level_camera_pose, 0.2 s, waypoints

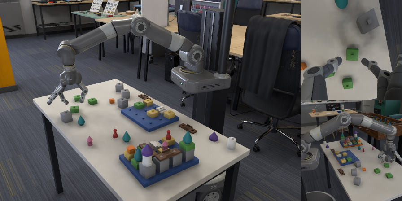R -426 617 1346, 0 100 0, -98 0 -21, 58, tips 0 -41 176, 30 125 157, 0 39 178, -30 125 157. Base. Camera 684, 0 42 91, 100 0 0
R393654586500600500402500479058t500500500i500500500m500500500r500500500 B500500500

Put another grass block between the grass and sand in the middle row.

R393656586500600500402500479058i500499501
